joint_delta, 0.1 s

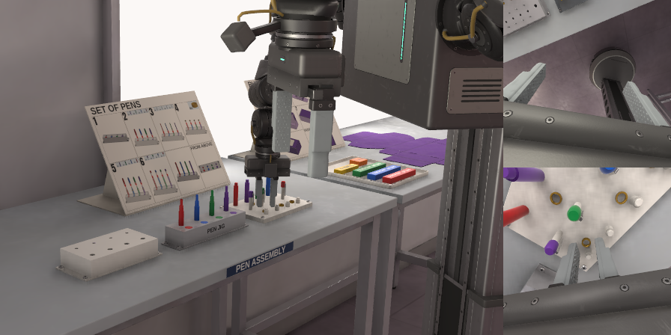R joints 63 92 -134 109 -19 -17 11, 141 -576 899, 0 0 -100, -99 11 0, 24. L joints -31 134 26 119 -60 25 148, 433 414 1271, 0 0 -100, 0 -100 0, 110. Torso joints 937. Base. Camera 730 1197 1465, -29 -93 -25, -96 29 3

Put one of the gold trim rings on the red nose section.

R500501500501500499499500 L502499500502499500500500 B500500500
